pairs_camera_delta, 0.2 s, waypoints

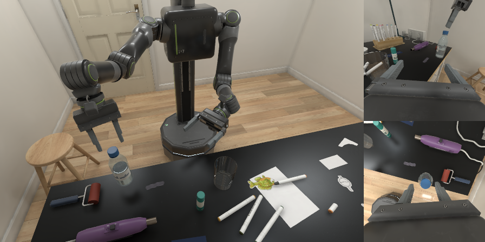R -219 65 540, 17 86 47, -84 38 -39, 56. L 60 56 668, -70 60 -39, -70 -45 56, 110. Camera 594, -4 -76 -65

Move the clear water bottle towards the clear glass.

R: position x=+1 y=+13 z=+9 rotation rx=+0.0 ry=-0.3 rz=-0.3 grip=-8 | L: position x=+0 y=+0 z=+0
